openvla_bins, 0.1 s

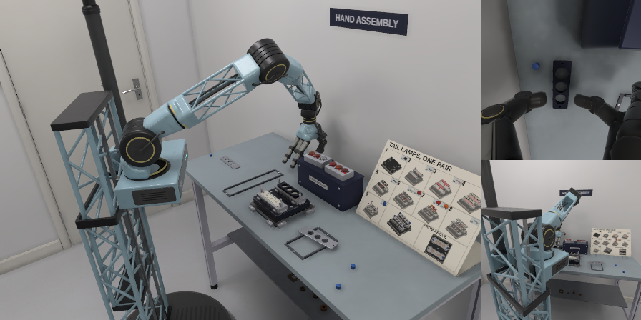R 326 -14 1899, 11 88 46, -86 32 -40, 45, tips 0 -36 158, 30 124 157, 0 33 160, -30 125 157. Base. Camera 936, -10 -88 -46

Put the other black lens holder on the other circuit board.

128 131 129 127 128 128 75 128 128 128 128 128 128 128 128 128 128 128 128 128 128 128
